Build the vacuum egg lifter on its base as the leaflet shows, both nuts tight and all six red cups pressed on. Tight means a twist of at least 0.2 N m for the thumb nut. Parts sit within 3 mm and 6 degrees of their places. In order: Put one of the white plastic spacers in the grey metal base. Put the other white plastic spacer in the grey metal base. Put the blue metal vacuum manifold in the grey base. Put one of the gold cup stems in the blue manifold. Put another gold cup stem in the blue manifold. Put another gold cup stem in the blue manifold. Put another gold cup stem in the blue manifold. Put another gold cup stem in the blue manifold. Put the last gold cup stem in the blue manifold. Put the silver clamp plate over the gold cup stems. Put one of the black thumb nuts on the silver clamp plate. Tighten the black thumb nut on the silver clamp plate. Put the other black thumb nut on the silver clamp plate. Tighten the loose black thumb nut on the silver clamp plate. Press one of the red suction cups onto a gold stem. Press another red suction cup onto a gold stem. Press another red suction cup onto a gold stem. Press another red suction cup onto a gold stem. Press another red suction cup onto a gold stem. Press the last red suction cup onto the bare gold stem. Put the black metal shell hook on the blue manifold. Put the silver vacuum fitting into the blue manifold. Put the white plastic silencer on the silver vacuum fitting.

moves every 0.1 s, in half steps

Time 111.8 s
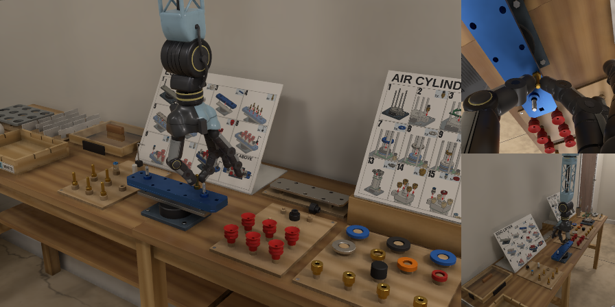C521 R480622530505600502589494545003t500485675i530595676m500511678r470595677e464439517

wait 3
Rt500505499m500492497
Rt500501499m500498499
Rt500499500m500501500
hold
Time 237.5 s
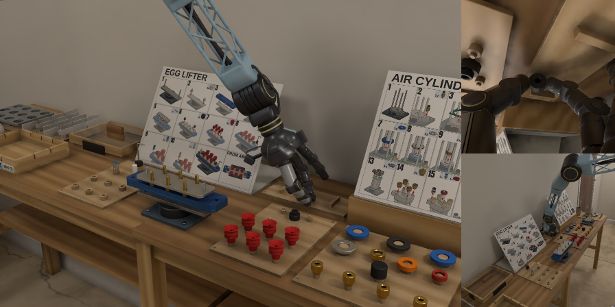C521 R546641544547587485531500595019t500477676i530598675m500520677r470596676e448489528

R500480500
R499476499
R497476494
R497478494
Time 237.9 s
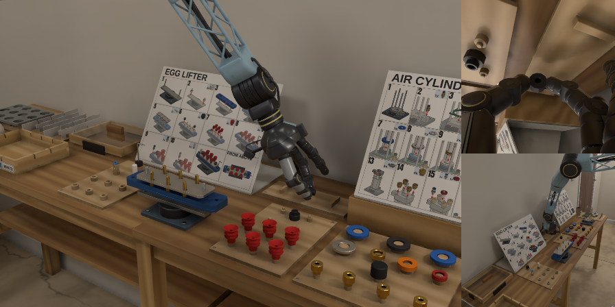C521 R546637544547587485531500595019t500477675i530595676m500520677r470595676e448484529

R496486496
R497494497
hold
hold
R500498500
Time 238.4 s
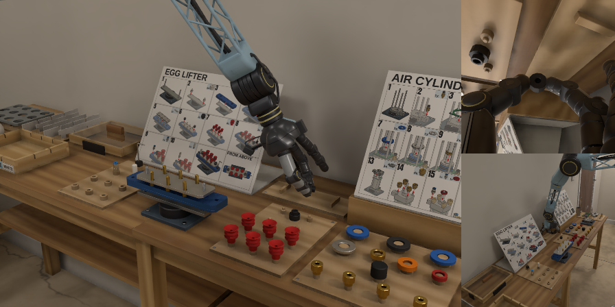C521 R546635543547587485531500595019t500477675i530595676m500520677r470595676e448482530

R497494497
R497490494
R496484490
R493476487
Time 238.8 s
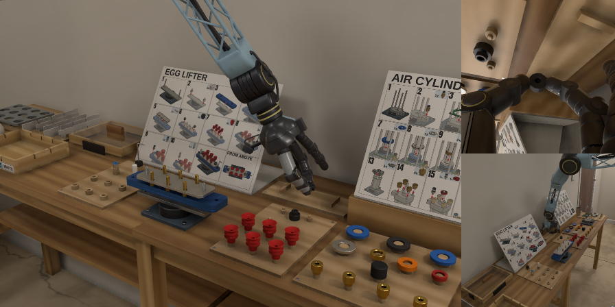C521 R545633542547587485531500595019t500477675i530595676m500520677r470595676e447480530

R488470484
R485462481
R481456474
R480456470
